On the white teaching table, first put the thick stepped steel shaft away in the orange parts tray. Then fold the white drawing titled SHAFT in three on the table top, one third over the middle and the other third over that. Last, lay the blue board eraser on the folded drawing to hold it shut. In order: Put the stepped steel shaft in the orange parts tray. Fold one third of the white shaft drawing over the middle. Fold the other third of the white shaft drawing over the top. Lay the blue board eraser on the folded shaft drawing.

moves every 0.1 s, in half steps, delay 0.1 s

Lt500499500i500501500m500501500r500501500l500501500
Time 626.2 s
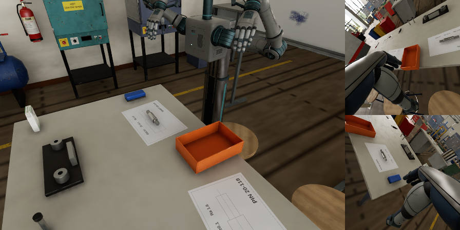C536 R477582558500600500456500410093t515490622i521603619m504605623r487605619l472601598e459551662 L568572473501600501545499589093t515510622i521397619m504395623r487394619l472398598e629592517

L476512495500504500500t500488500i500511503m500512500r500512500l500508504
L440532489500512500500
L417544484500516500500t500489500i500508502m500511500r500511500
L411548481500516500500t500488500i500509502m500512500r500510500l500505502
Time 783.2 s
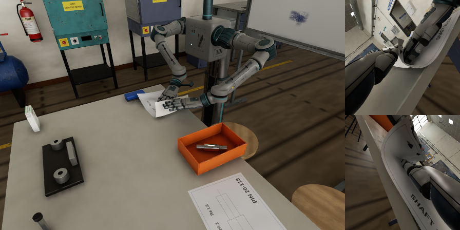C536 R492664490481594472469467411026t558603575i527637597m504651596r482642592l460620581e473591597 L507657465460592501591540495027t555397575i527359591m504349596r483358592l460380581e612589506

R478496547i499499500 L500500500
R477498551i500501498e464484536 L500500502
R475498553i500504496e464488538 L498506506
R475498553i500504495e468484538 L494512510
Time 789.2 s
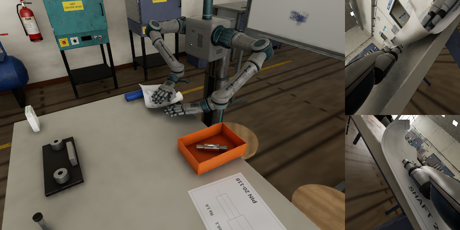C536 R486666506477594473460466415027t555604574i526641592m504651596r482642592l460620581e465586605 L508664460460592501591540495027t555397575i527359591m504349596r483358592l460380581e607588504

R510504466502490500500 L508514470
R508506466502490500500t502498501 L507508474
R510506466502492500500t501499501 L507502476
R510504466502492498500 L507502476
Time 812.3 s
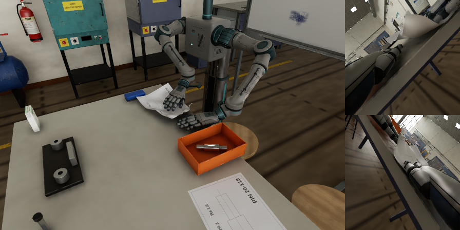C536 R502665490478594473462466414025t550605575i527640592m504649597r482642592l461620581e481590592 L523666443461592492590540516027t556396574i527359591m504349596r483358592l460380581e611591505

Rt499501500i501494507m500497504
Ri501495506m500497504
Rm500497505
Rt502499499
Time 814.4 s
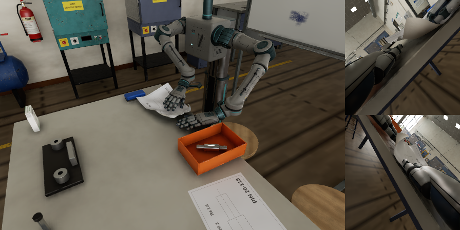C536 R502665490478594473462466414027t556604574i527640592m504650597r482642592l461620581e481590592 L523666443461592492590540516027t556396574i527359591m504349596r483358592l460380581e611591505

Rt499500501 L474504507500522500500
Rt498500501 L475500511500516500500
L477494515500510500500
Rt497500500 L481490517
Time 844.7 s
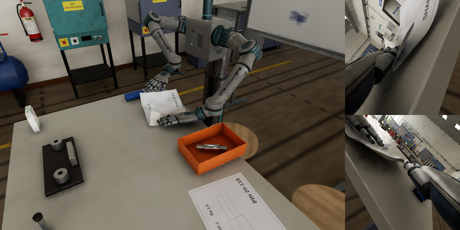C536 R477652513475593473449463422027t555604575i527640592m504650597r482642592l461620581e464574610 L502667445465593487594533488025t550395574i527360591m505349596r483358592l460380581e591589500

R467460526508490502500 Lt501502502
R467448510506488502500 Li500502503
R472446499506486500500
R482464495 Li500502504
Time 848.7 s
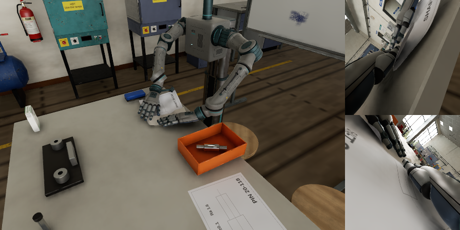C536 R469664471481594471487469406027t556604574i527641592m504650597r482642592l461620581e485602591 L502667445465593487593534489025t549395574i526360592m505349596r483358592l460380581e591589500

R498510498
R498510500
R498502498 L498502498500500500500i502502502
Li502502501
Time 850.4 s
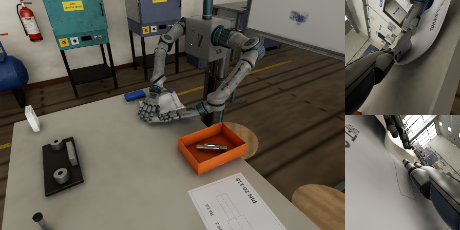C536 R469665470482594470488467406026t555604574i527640592m504650597r482642592l461620581e485604591 L503660445465593487593534488025t553395575i526360593m505349596r483358592l460380581e594586500

L522498531500508498500
Rt501499502 L522498533500508498500
Ri500497504 L518504533502508500500
L510508531504506500500
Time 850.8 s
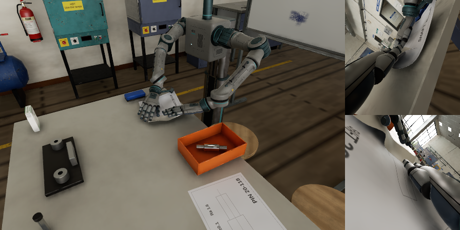C536 R469665470482594470487467406026t555604574i527640592m504650597r482642592l461620581e485604591 L508659452465593489593533482026t555396574i527360593m505349596r483358592l460380581e602585502

L505512528506504500500
Rt502498501 L501510526506504502500
L499508516
hold
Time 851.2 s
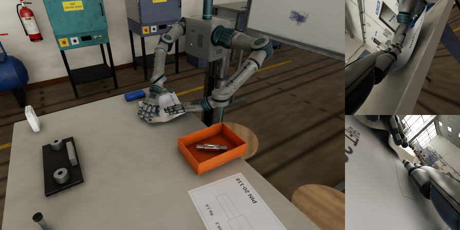C536 R469665470482594470487467406026t554604574i527640592m504650597r482642592l461620581e485604591 L509661459464593494592534480026t555396574i527360593m505349596r483358592l460380581e606587504

Rt503498501
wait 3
Rt503498502
L498506502
L498514506502500500500
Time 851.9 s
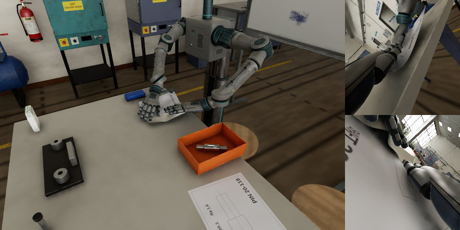C536 R469665470482594470487467406027t555604574i527640592m504650597r482642592l461620581e485604591 L509661459464593494592535480026t555396574i527360593m505349596r483358592l460380581e606587504

Ri499497503 L496518510504500502500
L493520512
Rt504498501 L496518510502500502500
hold
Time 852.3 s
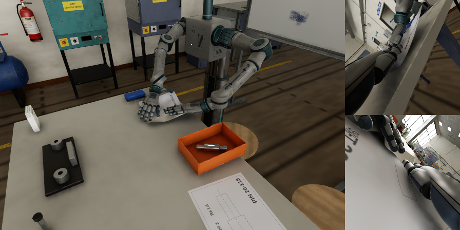C536 R469664470482594470487467406026t555604574i527640592m504650597r482642592l461620581e485604591 L508664461463593495591536481026t555396574i527360593m505349596r483358592l460380581e605588503

hold
hold
hold
L498504498
L498508498
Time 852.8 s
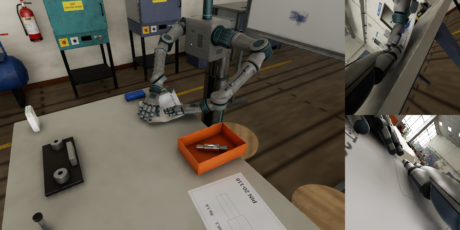C536 R469665470482594470487468406026t555604574i527640592m504650597r482642592l461620581e485604591 L508665462462592496591536481026t555396574i527360593m505349596r483358592l460380581e605588503

L500508500
L500508500
L500508498
L500510498
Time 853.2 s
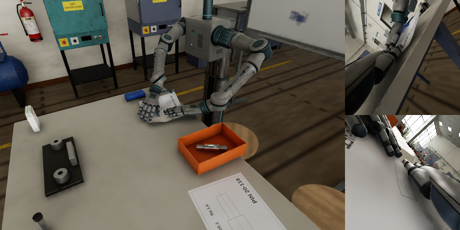C536 R469665470482594470487468406026t555604574i527640592m504650597r482642592l461620581e485604591 L508667462462592496591537481026t555396574i527360593m505349596r483358592l460380581e605589503

L498510498i500500499
Rt504497501 L498510498
Ri499497504 L498510498
L498512498i500500501m499500500
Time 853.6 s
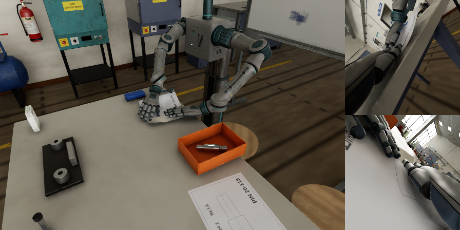C536 R469664470482594470487468406027t555604574i527640592m504650597r482642592l461620581e485604591 L508668462461592496591537481026t556395573i527360591m505349596r483358592l460380581e604589503

R498502498500500500500 L500500498t500501502i500501502
Rt502498501 Lm499501500
Rt500500501i499497503 Lt500501502i500501501
L498504500m500501501
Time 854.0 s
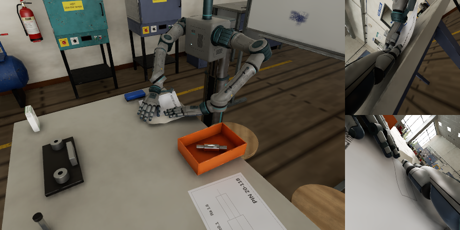C536 R468664470482593469487467406028t556602575i527639593m504650597r482642592l461620581e485604591 L508668462462592496591537481026t555396574i527360592m504350596r483358592l460380581e604589503

Rt498500500
Rt496501500i499498502
Rt495502500 Lt501501502
Ri500498502
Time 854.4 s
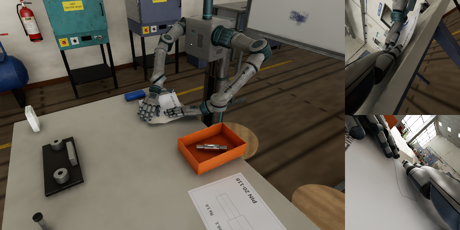C536 R469664470482594470487467406027t554603575i526639593m504650597r482642592l461620581e485604591 L508668462462592496591537481026t555396574i527360592m504350597r483358592l460380581e604589503

Rt497501500i501499502 Lt502502502
Lt499501502
Rt502500500 Lt502502502
Rt504500500 Lt501501502
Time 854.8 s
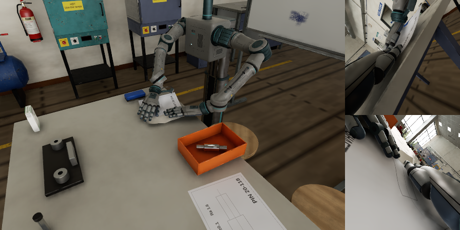C536 R468664470482594470487467406026t551605575i526640593m504650597r482642592l461620581e485604591 L508668462462592496591537481026t555396574i527360592m504350597r483358592l460380581e604589503

Ri501499500
Rt502500500i501500500 Lt502502501
Rt501500500i501499501
Rt501500500 Lt501502501
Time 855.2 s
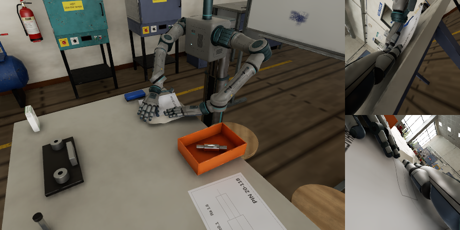C536 R468665470482594470487467406026t555604574i527640592m504650597r482642592l461620581e485604591 L508668462462592496591537481026t555396574i527360592m504350597r483358592l460380581e604589503

Rt502499500i500498502
Lt501501502
Rt501500500 Lt500501502
Rt499500500 L500508500500500498500t501501502
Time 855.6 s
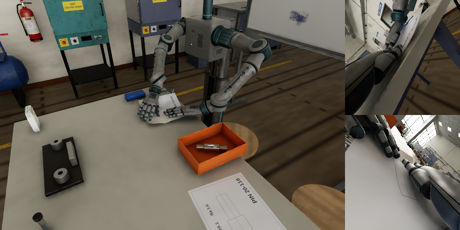C536 R468664470482594470487467406026t556604574i527640592m504650597r482642592l461620581e485604591 L508668462462592496591537481026t555396574i527360592m504350597r483358592l460380581e604589503

R502496498 L500510500
R504480494 L500510498t500501502
R506464492t500500501
R508452492i500501499 Lt501501502
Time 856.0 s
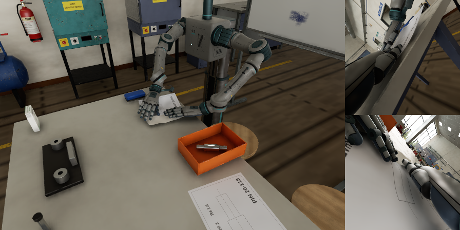C536 R469661470482594470487468406026t556604574i527639594m504650597r482642592l461620581e486603590 L508668462461592497591537482026t555396574i527359591m504350597r483358592l460380581e604589503

R506446496500502500500 Lt501502503
R506436500500506498500
R507432514500508498500t499500500 Li500501502
R516440541498508498500
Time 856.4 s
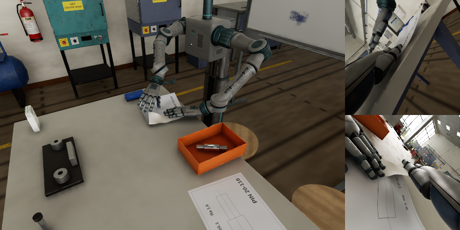C536 R471648470481594470484467407027t556604575i527640592m504650597r482642592l461620581e483594591 L508668462461592497591537481026t556396574i527359591m504350597r483358592l460380581e604589503

R521460567498510498500 L500508500
R526484585500510498500e447432555
R529498596500508498500 Li500501501
R531504598500508496500
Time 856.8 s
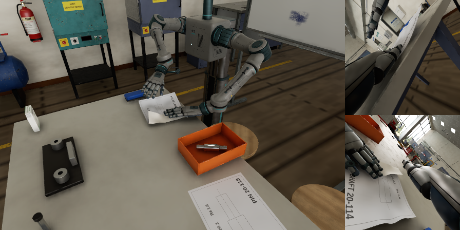C536 R476641485480593470478466409027t555604575i527640592m504650597r482642592l461620581e472576601 L508668462461592497591537482026t555396574i527359592m504350597r483358592l460380581e604589503

R531506598500510496500 Lt501502503
R531506600502510498500
R531506600502508498500e478468549 Li500501500
R531506598502508498500e480472547 Lt502503503
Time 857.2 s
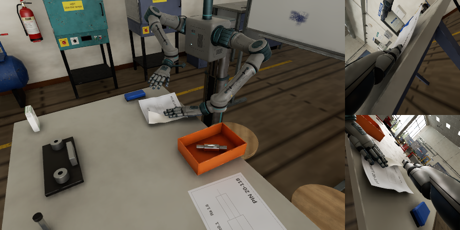C536 R482641507479593470471465411027t555604575i527640592m504650597r482642592l461620581e465567612 L508668462461592497591538482026t556396574i527359592m504350597r483358592l460380581e604589503

R531508594500510496500
R532518588500510496500 Li500501500
R533534570500506498500 Li500501500
R530552542498504498500 Lt501502503
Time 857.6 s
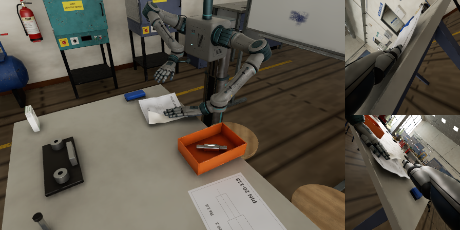C536 R489644528479593470464464414027t555604575i527640592m504650597r482642592l461620581e462561621 L508668462461592497591537482026t555396574i527359592m504350597r483358592l460380581e604589503

R525564515496502496500 Li499502501
R520564501496500496500e500544468
R514560497e497548472 Li499502502
R508558494498500498500e499546474 Lt501503503i500503503
